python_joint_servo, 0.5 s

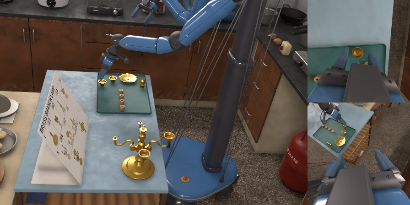R joints 50 0 117 52 -109 -71, 417 -363 264, 55 50 -67, 67 -74 0, 94. L joints -24 29 53 -4 -62 13, 628 -9 77, 33 -8 -94, -22 -98 0, 60. Torso joints 842. Base. Camera 640 1757 1126, -15 -81 -56, -99 10 12
right.servo_j([0.881, -0.006, 2.043, 0.908, -1.905, -1.241])
right.gripper.move(0.094)
left.servo_j([-0.413, 0.504, 0.930, -0.072, -1.090, 0.218])
left.gripper.move(0.060)
torso.move(0.842)
base.move(0.000, 0.000, 0.000)

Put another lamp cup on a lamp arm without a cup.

left.servo_j([-0.415, 0.560, 0.701, -0.084, -0.918, 0.246])
left.gripper.move(0.052)
